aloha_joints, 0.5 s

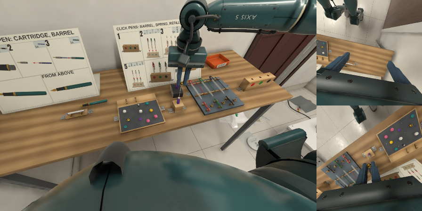R joints 109 49 -105 109 -78 86 -103, 432 -207 169, -1 0 -100, 33 94 0, 12. L joints 8 113 13 121 121 -95 33, 311 364 288, 0 0 -100, 0 100 0, 110. Torso joints 355. Base. Head -16 51. Camera 103 -21 478, 61 -18 -77, -28 -96 0
[0.140, 1.974, 0.223, 2.105, 2.104, -1.664, 0.577, 1.00, 1.908, 0.853, -1.840, 1.903, -1.363, 1.494, -1.793, 0.11, 0.355, 0.000, 0.000, 0.000, -0.281, 0.884]

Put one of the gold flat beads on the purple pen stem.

[0.140, 1.974, 0.223, 2.105, 2.104, -1.664, 0.577, 1.00, 1.889, 0.857, -1.848, 1.910, -1.384, 1.476, -1.790, 0.00, 0.355, 0.000, 0.000, 0.000, -0.281, 0.884]
